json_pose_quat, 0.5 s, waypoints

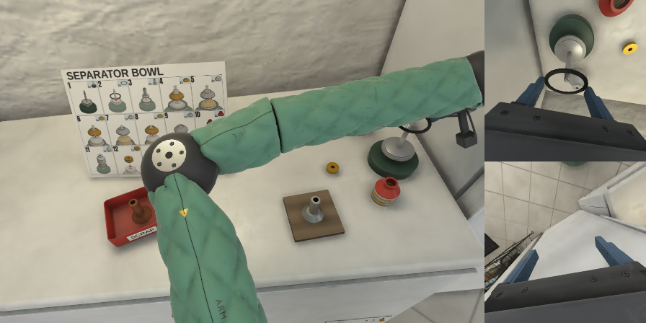R 692 -263 238, 0 0 -100, 0 100 0, 110. L 852 114 168, 49 11 -87, -21 98 0, 77. Camera 285 348 662, 59 21 -78, 24 -97 -8
{"right": {"position": [0.692, -0.263, 0.238], "rotation": [0.001, 0.000, -1.000, 0.000], "gripper": 0.110}, "left": {"position": [0.852, 0.114, 0.168], "rotation": [0.257, -0.102, 0.961, 0.029], "gripper": 0.077}}

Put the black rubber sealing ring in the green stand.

{"right": {"position": [0.692, -0.263, 0.239], "rotation": [0.001, 0.000, -1.000, 0.001]}, "left": {"position": [0.851, 0.113, 0.085], "rotation": [0.258, -0.100, 0.961, 0.027], "gripper": 0.071}}
